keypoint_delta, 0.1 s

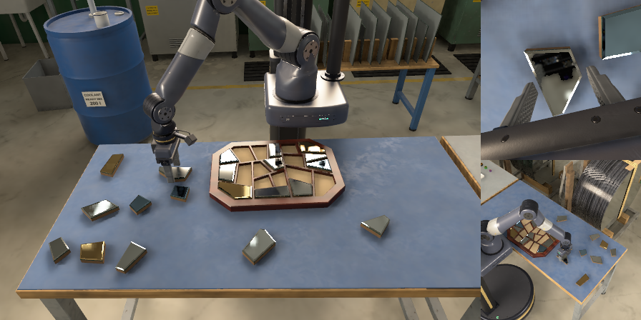R -242 698 826, 1 100 0, -8 1 -100, 70. Base. Camera 722, -3 63 78, 100 5 0

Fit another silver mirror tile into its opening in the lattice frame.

R502501500496500479499499523 B500500500
